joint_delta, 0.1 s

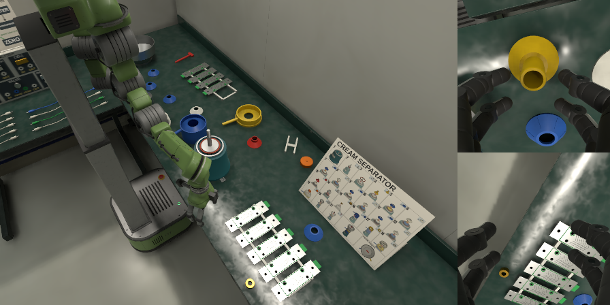R joints 88 -7 63 49 131 133 13, 96 -642 987, 0 0 -100, 86 51 0, 79, tips 19 -47 147, 18 48 147, -18 48 147, -18 -48 147. L joints 60 -30 22 100 143 113 -22, 200 400 835, 0 -1 -100, 26 97 0, 50, tips 18 33 147, 18 -33 147, -18 -33 147, -18 33 147. Torso joints 840. Base. Camera -102 -1126 1919, 35 54 -77, 83 -56 -2

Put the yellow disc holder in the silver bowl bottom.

R500500500500500500500499t500500500i500500500m500500500r500500500 L501504490493511478510499t500500500i500500500m500500500r500500500 B500500500
